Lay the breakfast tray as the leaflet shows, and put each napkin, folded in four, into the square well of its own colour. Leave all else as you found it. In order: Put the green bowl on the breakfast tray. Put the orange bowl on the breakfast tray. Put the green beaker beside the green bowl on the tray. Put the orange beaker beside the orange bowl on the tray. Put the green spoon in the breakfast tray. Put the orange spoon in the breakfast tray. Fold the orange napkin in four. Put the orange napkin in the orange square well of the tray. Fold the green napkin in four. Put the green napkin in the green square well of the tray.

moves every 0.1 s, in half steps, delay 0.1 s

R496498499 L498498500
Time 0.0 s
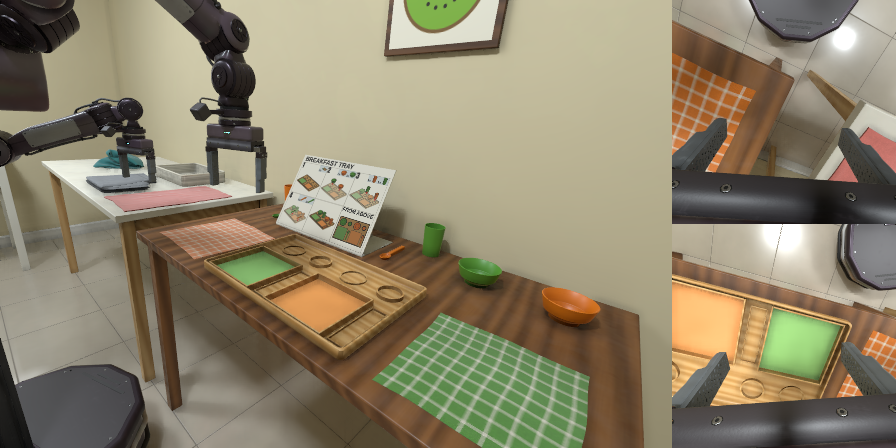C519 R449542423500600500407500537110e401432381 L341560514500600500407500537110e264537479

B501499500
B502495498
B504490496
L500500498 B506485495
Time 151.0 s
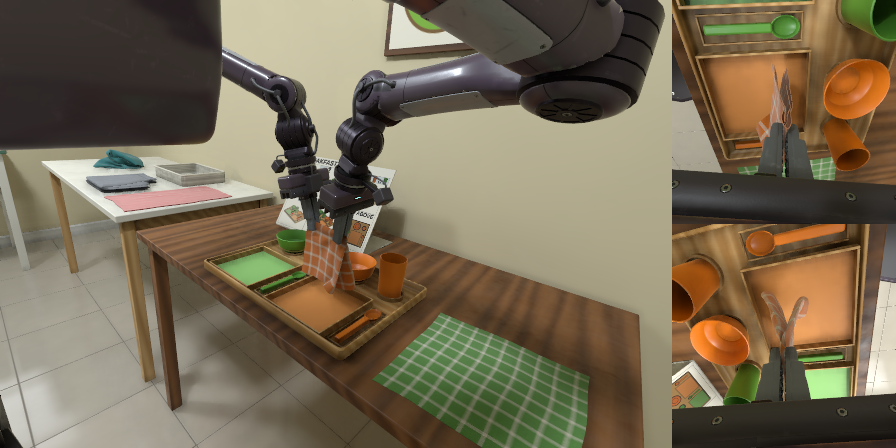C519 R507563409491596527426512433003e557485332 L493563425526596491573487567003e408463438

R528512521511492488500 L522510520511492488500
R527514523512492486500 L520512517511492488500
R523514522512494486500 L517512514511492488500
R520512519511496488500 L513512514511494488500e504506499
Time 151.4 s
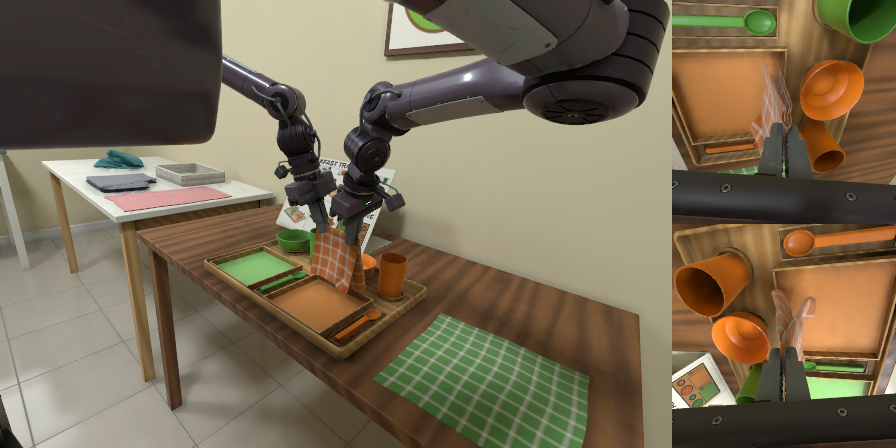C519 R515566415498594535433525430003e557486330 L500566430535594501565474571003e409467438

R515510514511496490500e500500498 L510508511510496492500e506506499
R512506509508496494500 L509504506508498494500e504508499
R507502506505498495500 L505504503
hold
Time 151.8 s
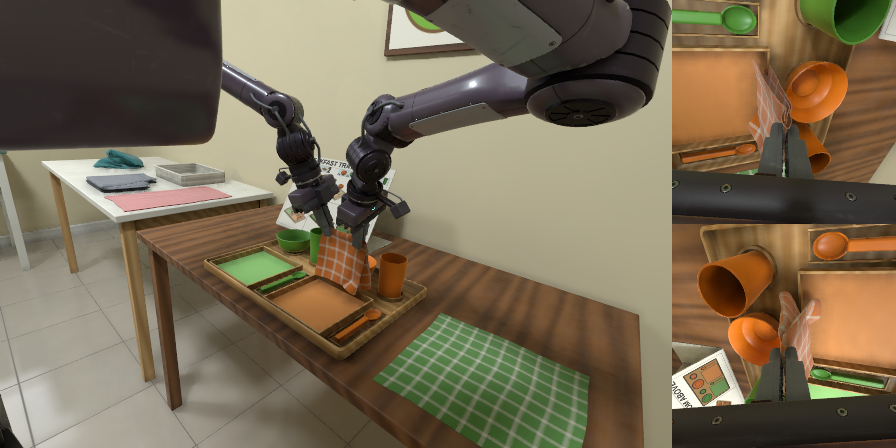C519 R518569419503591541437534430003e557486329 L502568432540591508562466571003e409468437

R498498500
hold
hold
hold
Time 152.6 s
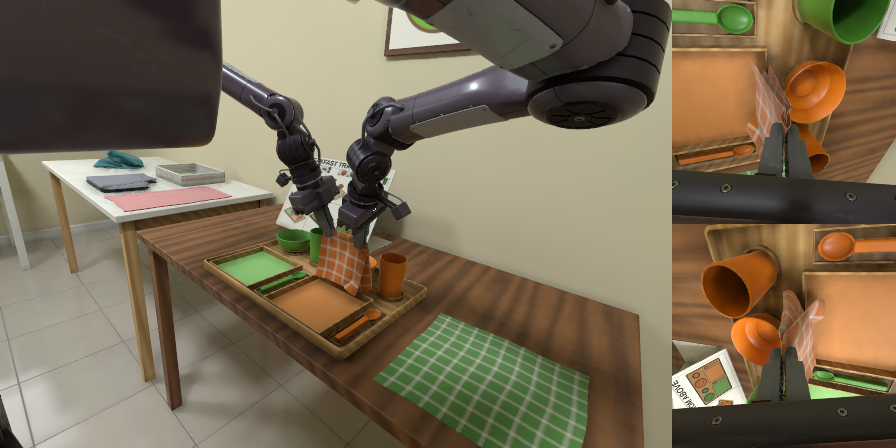C519 R519569419504591541437534430003e557486329 L502568433540591508562466571003e409468437

hold
L498498500
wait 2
R498504500 L498502500502500499500
R500508500503500497500 L500506502503500497500
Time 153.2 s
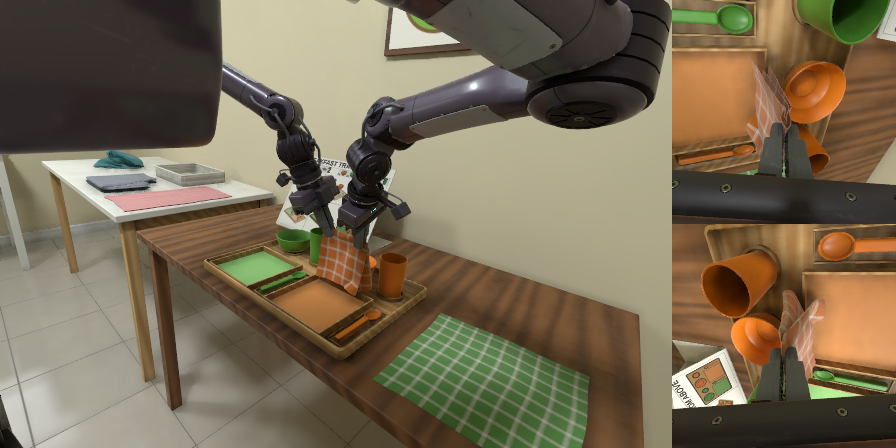C519 R519569419504591541437535430003e557486330 L502568433541591508562466571003e409468437

R500514502505500495500 L501512504505498495500
R498518500508500494500 L501518504508498494500
R497520497508500492500 L497522497508500492500
R494520492508500492500 L494522492508500492500
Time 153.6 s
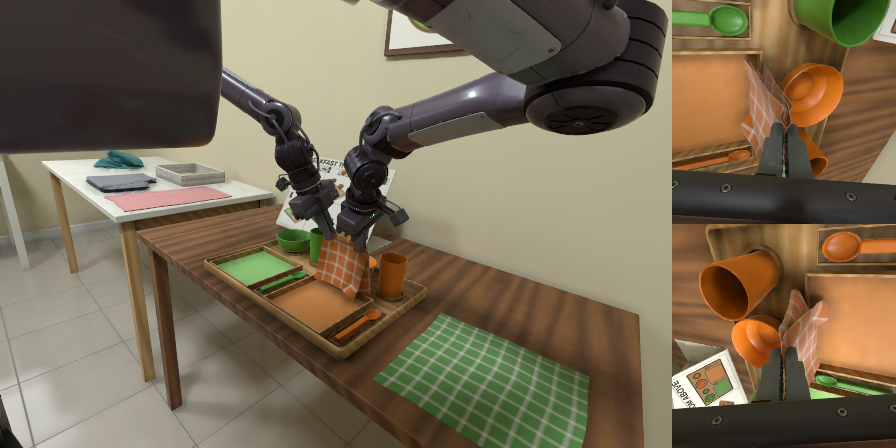C519 R519573419507589545439540432003e557488329 L503572434544589512560461570003e408471437

R489520487508500494500 L489522487508500494500
R487518485507500496500 L485520484505500495500
R487518485505500497500 L484516482505500495500
R483518484505500497500 L484516482
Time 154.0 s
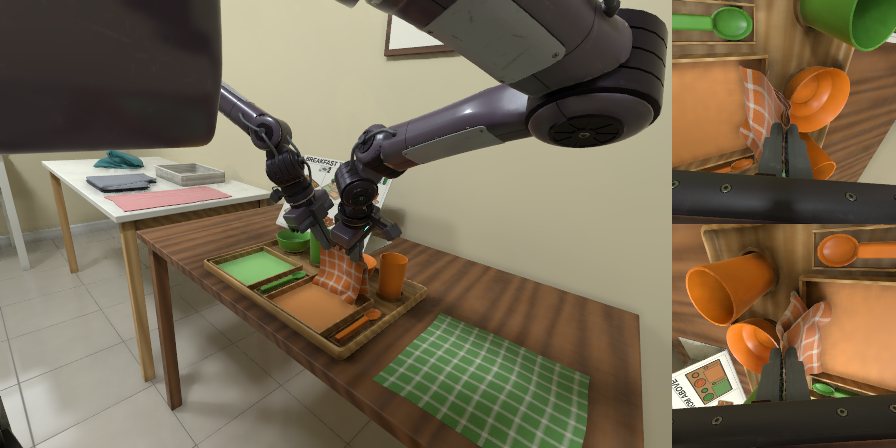C519 R517577417511586550441546434003e557491326 L501577431548586517558455568003e406475437

R484516482 L484518482503500497500
R484514482502500499500e498502500 L484516482503500497500
R482514481502500499500 L484516482
R482516481503500497500 L483516484502500499500
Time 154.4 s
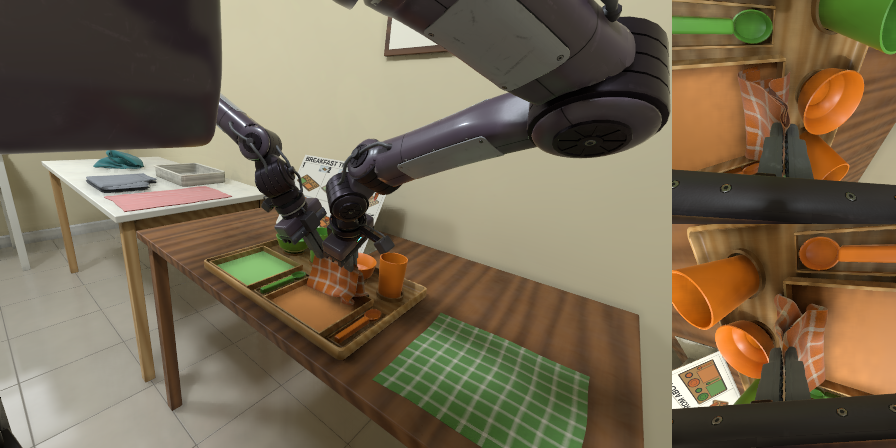C519 R514581414512585551441548435003e556492325 L498580427550585519557452567003e405477437

R482518479 L484516482
R484516482502500499500 L484516480502500499500
R484518482502500499500 L484516482503500497500
R484518482502500499500 L482516481
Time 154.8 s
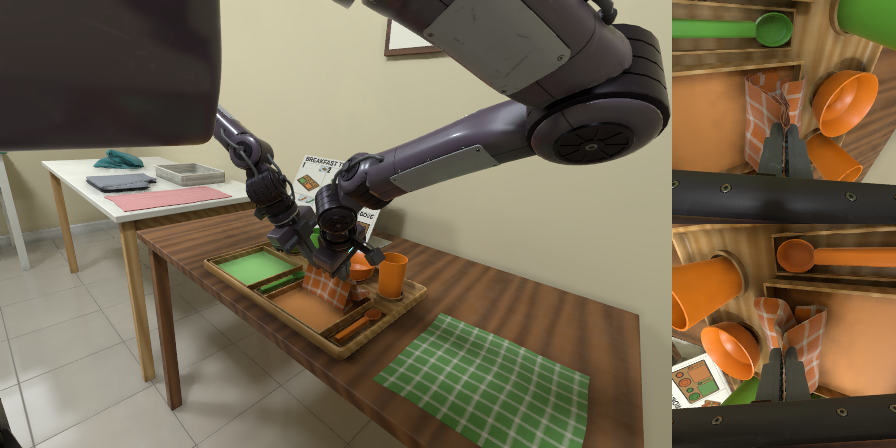C519 R510585410514584552442550435003e556494325 L495584424550584520557451566003e404479437

R484516482502500499500 L482518481502500499500
R483516484 L484518482502500499500e487526495
R482518481502500499500 L484518482e485526494
R482518481 L482518481502500499500e489520495
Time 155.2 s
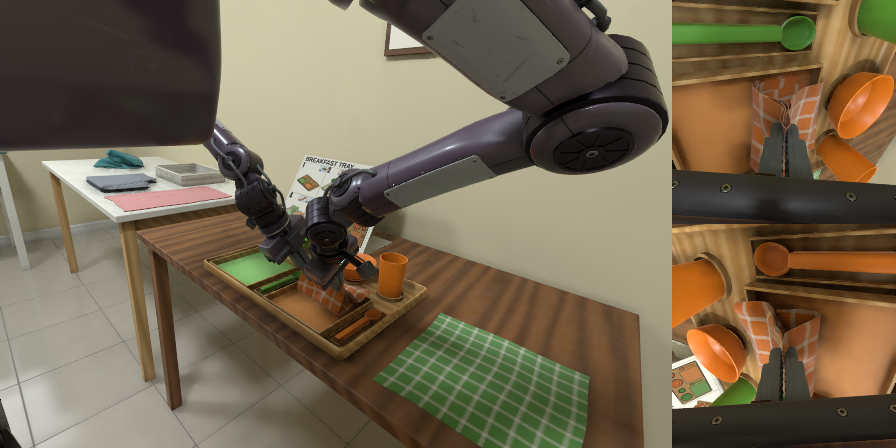C519 R507589406515583553442551436003e555496324 L491588420552583521556449565003e401483436

R484516482502500499500 L484516482e487524495
R484516482 L484518482502500499500e481528493
R482516479502500499500 L484516482e485522492
R484514480 L482516481501500496500e491516494
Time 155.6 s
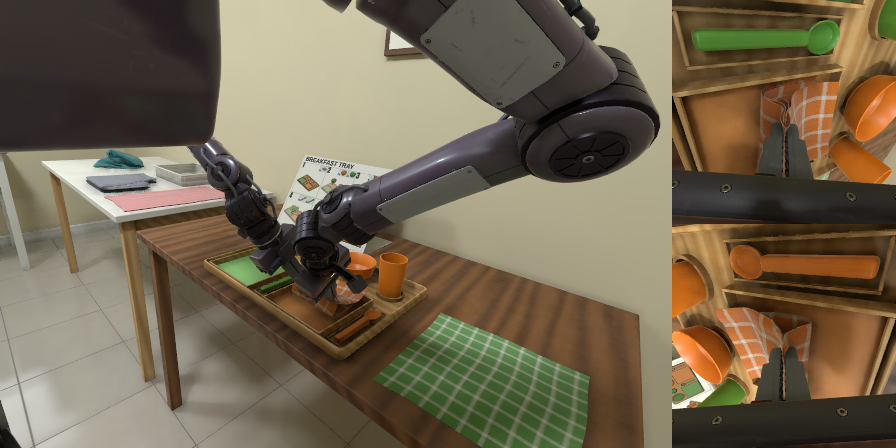C519 R503593402515582555443553437003e553498326 L487593416552582522556448564003e397490435

R484516480500500498500 L482516479e487520493
R484518482500498498500 L482516479e480528491
R486516482502500499500 L484514482502500499500e485522492
R489512485 L487510485
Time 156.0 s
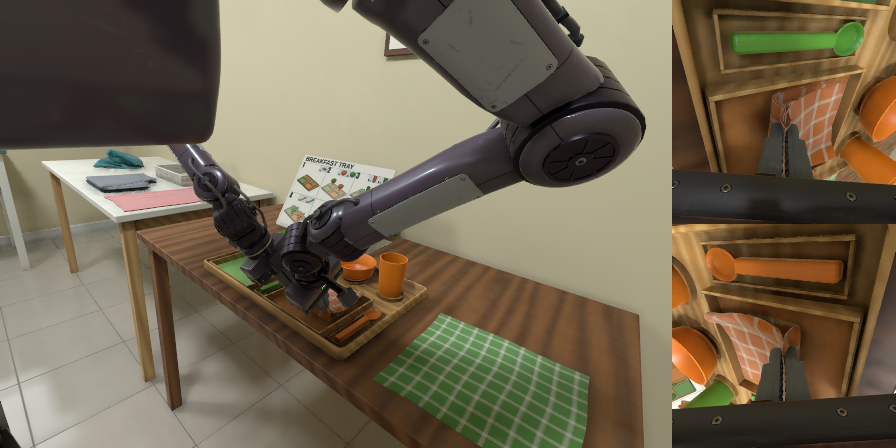C519 R500597398516582555444554437003e552499327 L484597412553582522555447564003e394493433

R492508490 L491506487
R494506492 L494506490
R495502495 L497502495
hold
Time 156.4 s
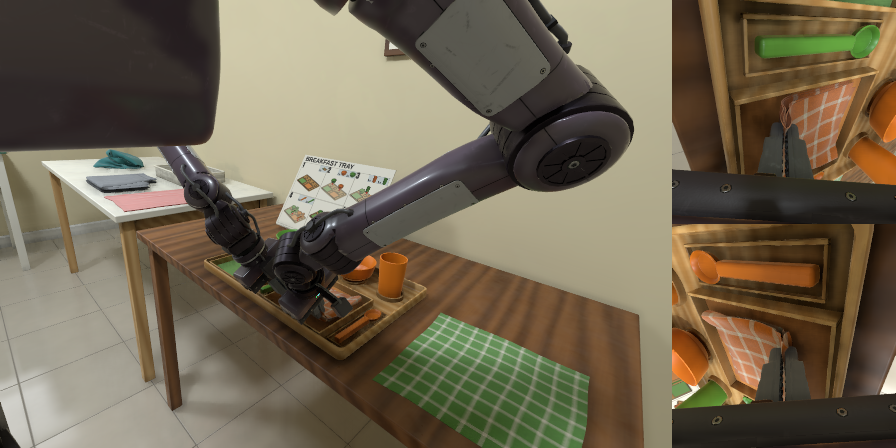C519 R498599396516581556444554438003e551500328 L482599410554581523555446564003e394495433

hold
R499500498500500498516 L498498500500500500516
hold
R500498500
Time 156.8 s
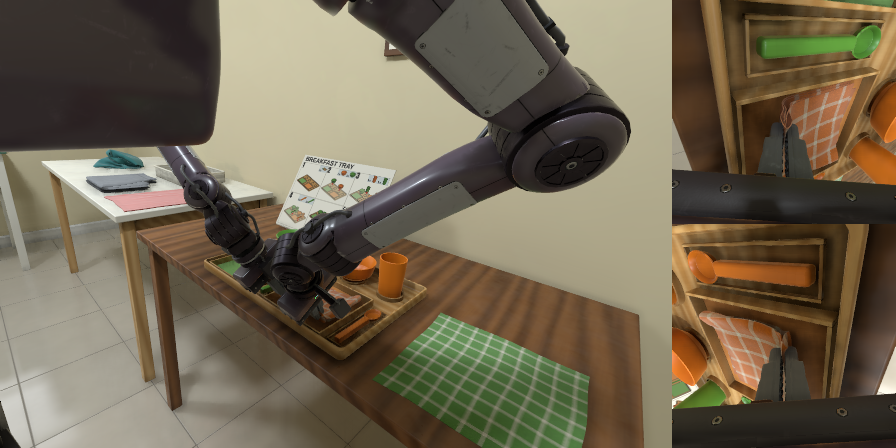C519 R498599396517581556444555438003e551501328 L482599410554581523555446564003e394495433

hold
hold
hold
hold
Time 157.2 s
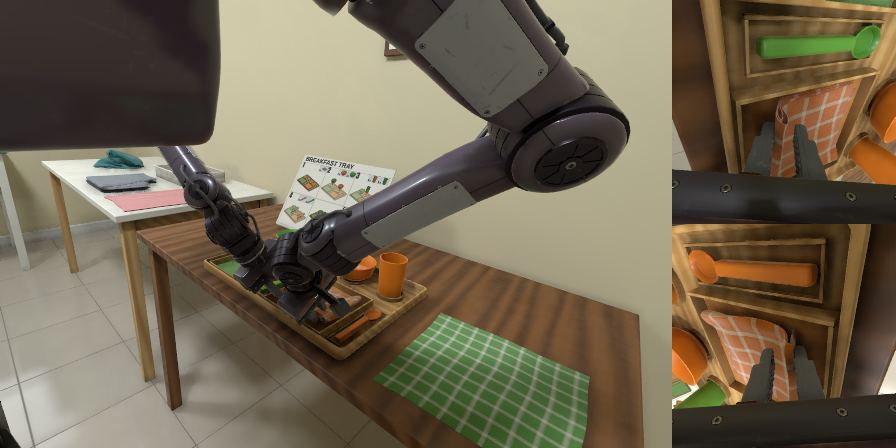C519 R498599396517581556444555438019e551501328 L482599410554581523555446564019e394495433

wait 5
L501500496
hold
hold
hold
R497496495500500502500 L497496497500500502500
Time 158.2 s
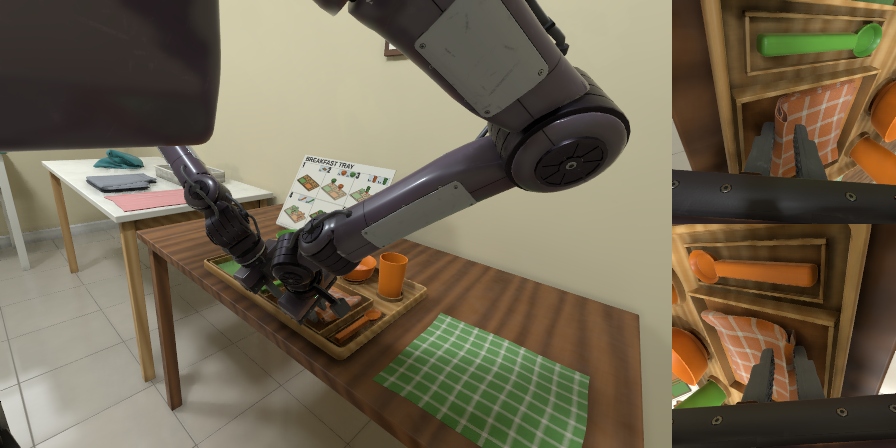C519 R498599396517581556444555438019e551501328 L482599409554581523555446564019e394495433

R494492492497500503500 L495492495497500503500
R491490487495500505500 L492488490495500503500
R489486487493500504500 L489486487495500505500
R487482486492500506500 L487482486492500506500
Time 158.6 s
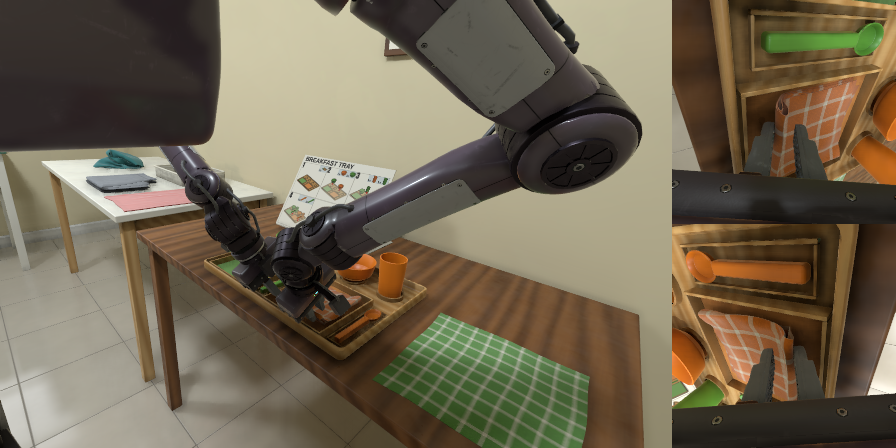C519 R496597394514584553442551436019e552501325 L481597408551583520556449565019e392494433

R485482484492500508500 L487480485490500508500
R486480482489500510500e506496483 L487478485489500510500
R489478485489498510500 L487478485489500510500
R490476489489498510500 L489478487489500510500
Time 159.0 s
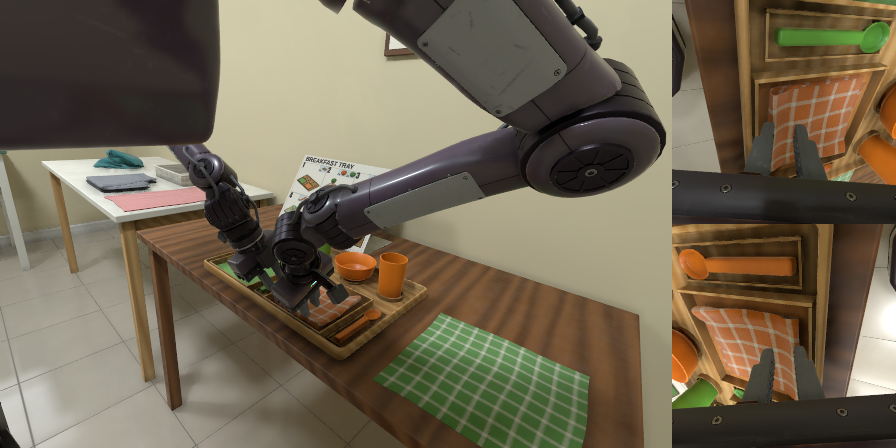C519 R494592391508588547439542432019e554500321 L478592405545588514559459569019e390492434

R492476490490500508500 L488476489489500510500
R494474492490500508500 L491472494490500508500
R495470495490500508500 L497472497490500508500
R499470496490500508500 L500472498492500508500
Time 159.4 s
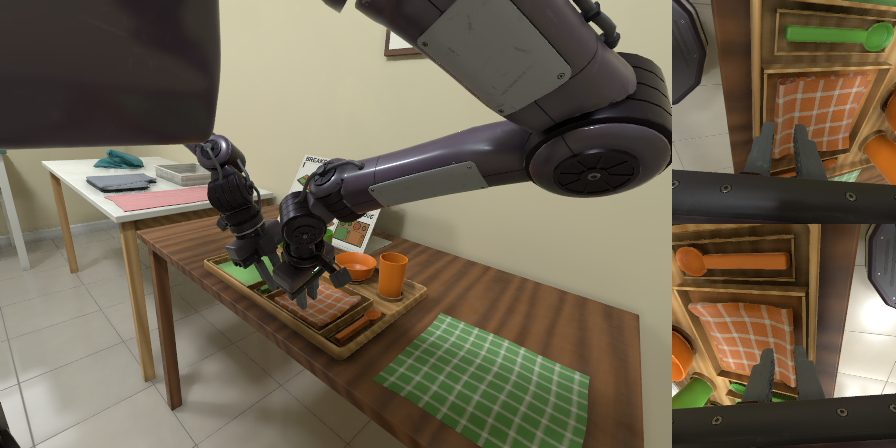C519 R492587389502592540437532429019e554500319 L476586403540592507562468572019e389489435

R500472498490500508500 L500472498492500508500
R500472498490500508500 L500472498490500508500
R498470500490500508500 L500472498490500508500
R498474500492500506500 L499476498492500508500
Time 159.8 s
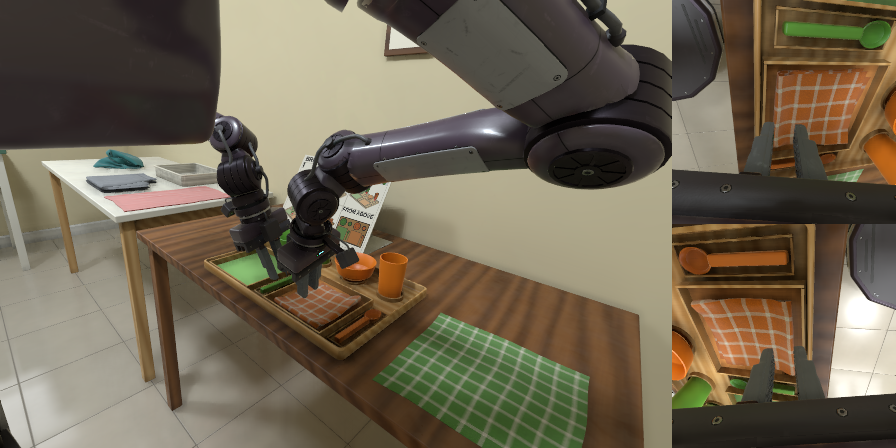C519 R493581389497594534436524427019e555498320 L477581403535594501563476574019e391487436

R498480500493500504500 L498478500494500507500
R499486498495500503500 L497484497495500505500
R499488498497500503500 L497488497
Le505490503
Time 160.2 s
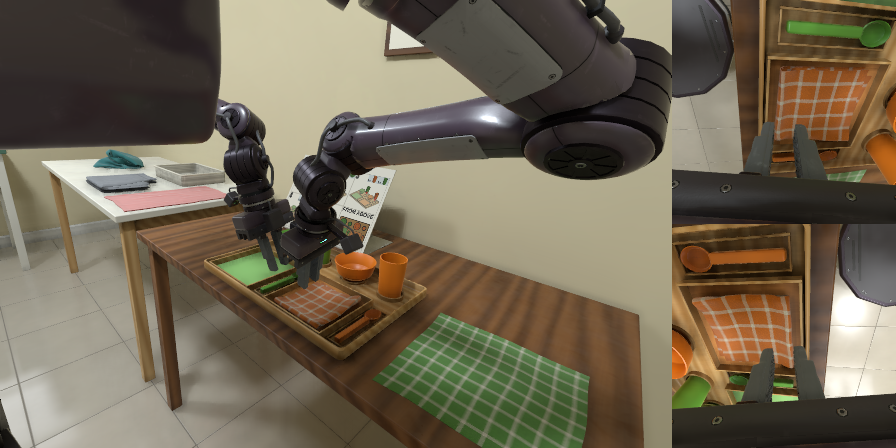C519 R492577389493595529435518426019e555496322 L476577403530595497564482575019e392484437

hold
hold
hold
B500500499
B502499493
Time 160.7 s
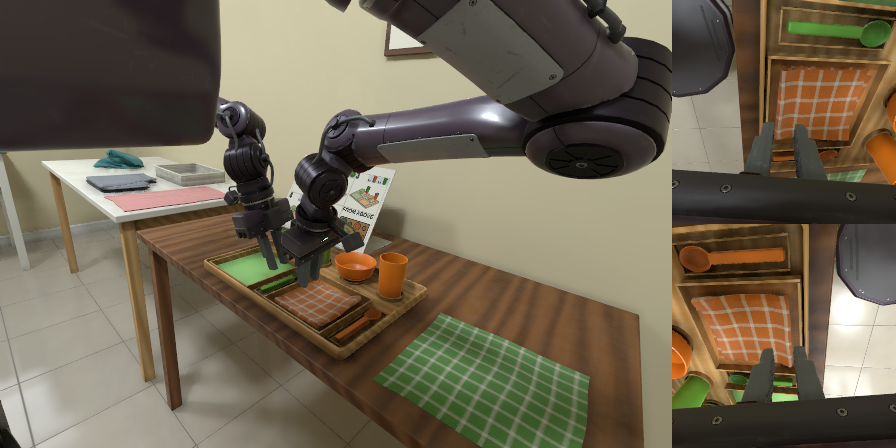C519 R493577389493595529435517426019e555497322 L476577403530595497564482575019e393483437

B506496483
B511494470
L504500499500500502500 B515491458
B518489448
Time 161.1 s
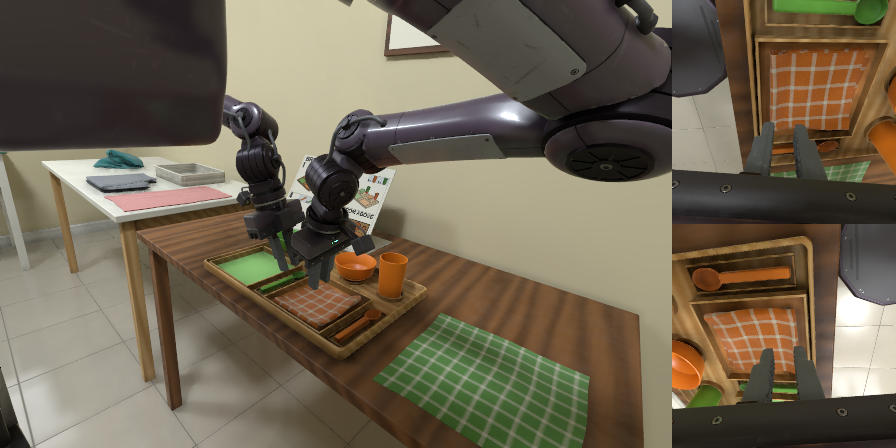C519 R502577386495595530429518432019e559497313 L487577401530595494570483569019e408483442

B521487440
B523486434
B524484428
B524483426
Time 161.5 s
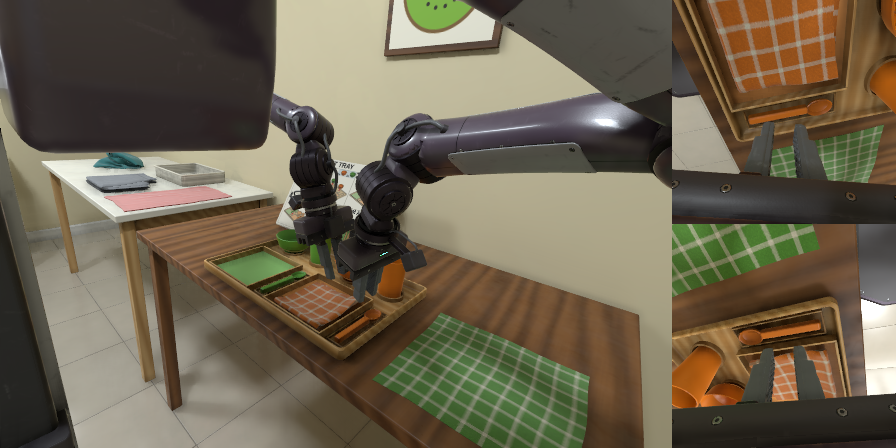C519 R525577375501595530416517448019e566497293 L514577393527595488583483553019e444483449

B525483425
B525484427
B523485431
B521487437
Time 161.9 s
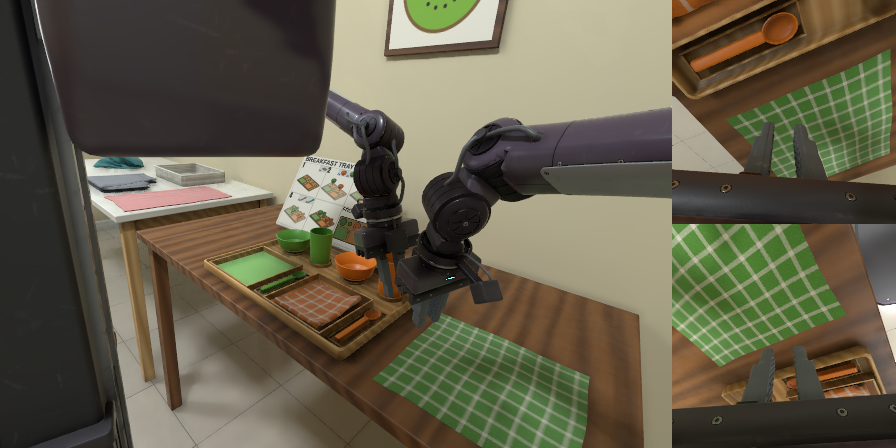C519 R547577358508595529407517468019e569497268 L540577378524595482593483533019e484483448

B518489445
B515491455
B512493466
B508495478
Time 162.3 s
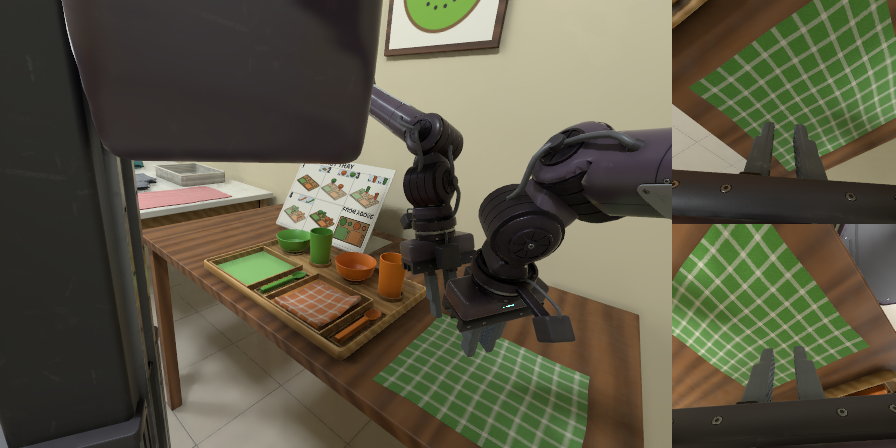C519 R559577344512595528403517482019e567497253 L555577365521596479597483520019e509483443

B504498490
hold
hold
hold
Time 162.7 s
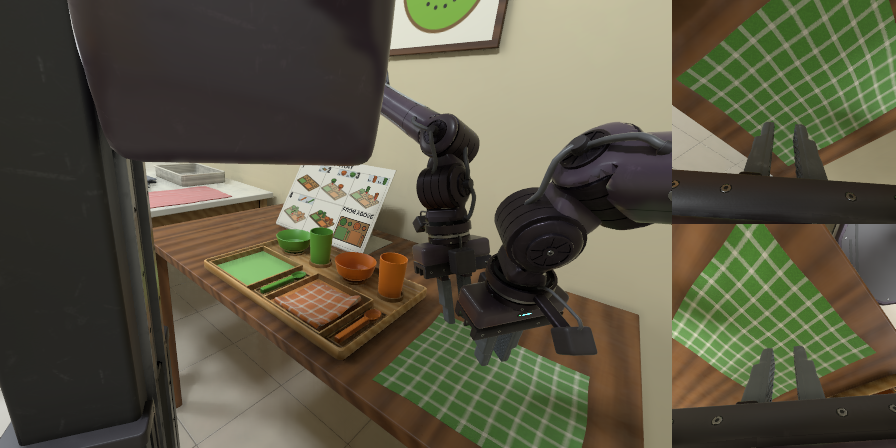C519 R560577343512595528403518483019e567497251 L556577364521595479597483518019e513483442

hold
hold
R499500498500504502504 L505498503501504502504
R495498497499510504510 L510496511503508503512
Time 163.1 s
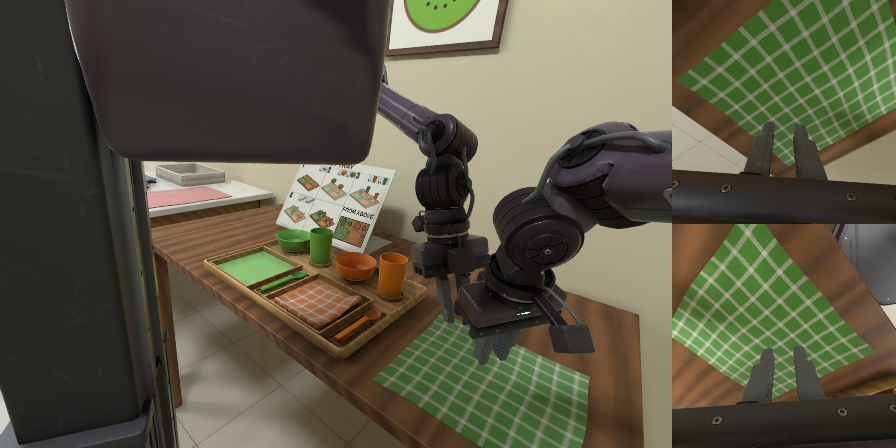C519 R560577343512595527403517484019e567497251 L557577364520596479597484517019e513483442

R493498496499514504500 L517496514505514505500
R493498494501518506517 L523496516506518508523
R494498492500522508500 L530496520508522510500
R494498490500526510509 L536496523510524511521
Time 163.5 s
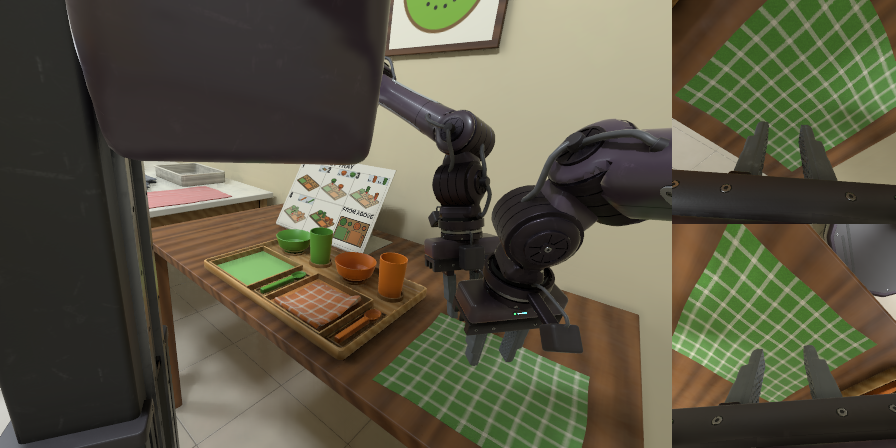C519 R559577342511596525401512498038e566497251 L562576368512598481599488503041e517480439

R494496490500528510500 L537496524512526511500
R494498490498530510507 L539498524512528511506
R491498494498530510500 L538498522510528509500
R493498496500528508505 L538496522509528504503
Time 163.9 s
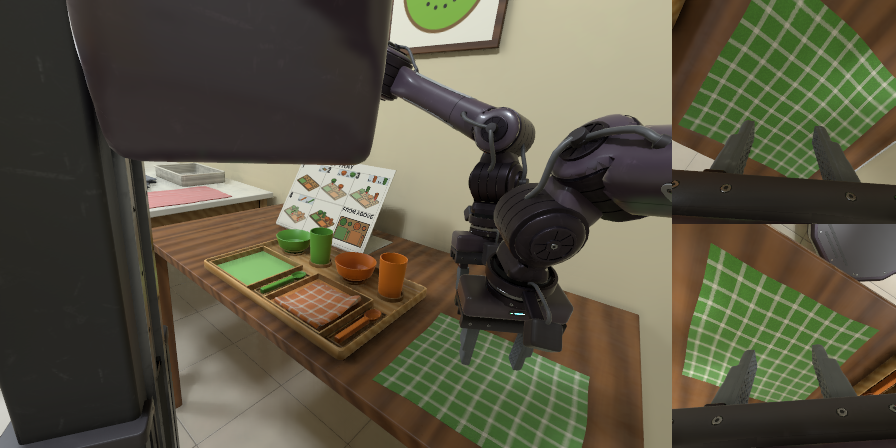C519 R558576340509597522402504520054e566499252 L571576373501599488598497482057e525476431

R493498496499528506500 L538498520508530502500
R494500499499530504500 L539500518508530502500
R495500503499530504500 L536500513506530499500
R495502503500530502500 L534500512507530498500e523484464
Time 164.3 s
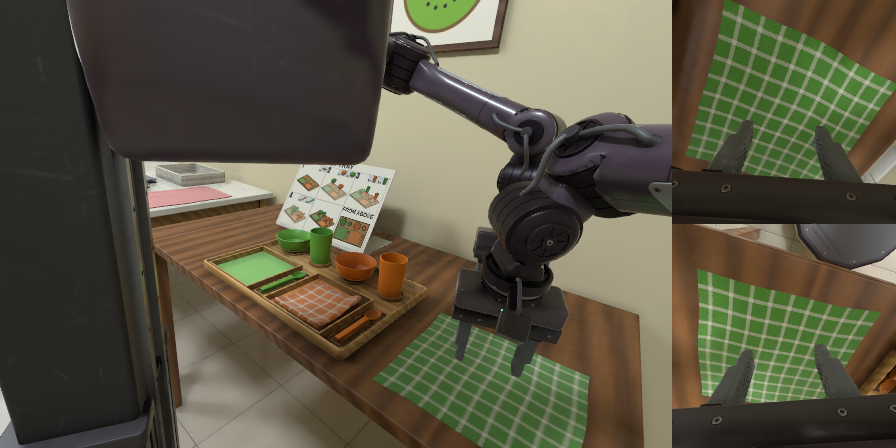C519 R557576339510598520409500542059e566500253 L580576377497600494591500459060e531474424

R495502505500528502500e505504520 L536500511505530495500
R495502505498528501504e512494526 L536500511505530497500
R497502505498526500500e516488527 L531500510505526497500
R497502505500522500500e517486525 L525500508505520497500
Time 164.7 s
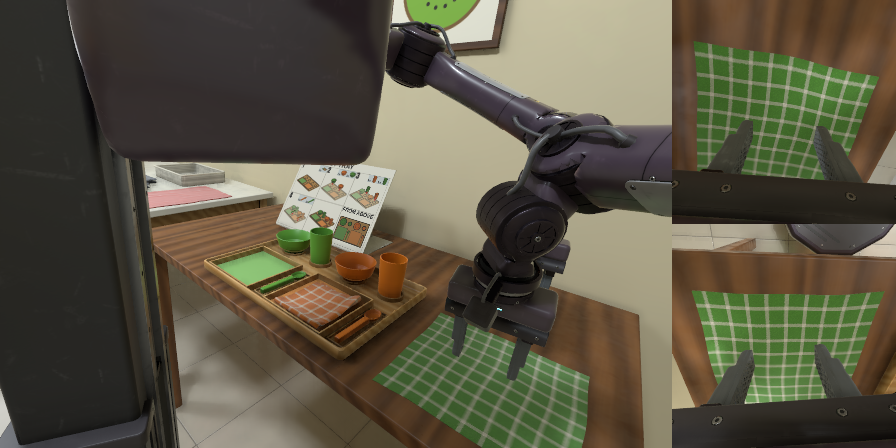C519 R557577340512598517419500559059e567501257 L588576379498600498581500442060e534471418

R495500505500516500500e514486520 L517500506503516497500
R495498503500512500497e508490516 L511500505502512499500
Re504494509 L506498501
hold
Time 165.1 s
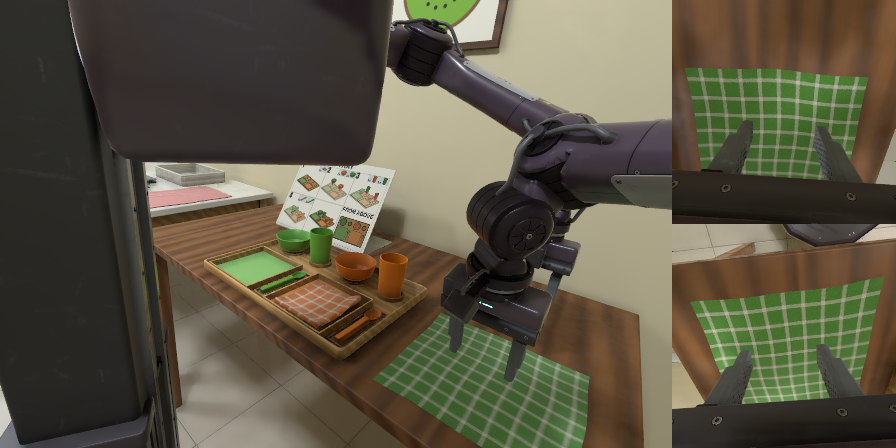C519 R557578341514598515427500568063e570498261 L592577380499600500574501433060e536471413

hold
hold
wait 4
L495500503
R496498501
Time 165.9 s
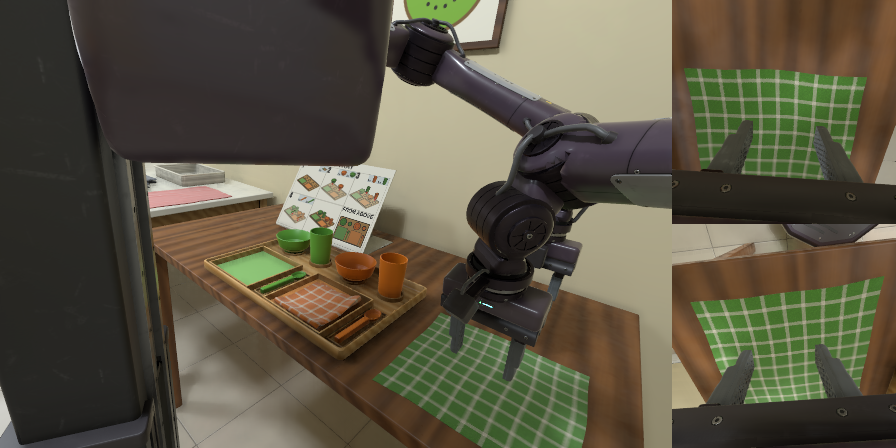C519 R557577341514598515426500568060e570498261 L592576380499600500574501433060e536471413

hold
R498500501
hold
hold
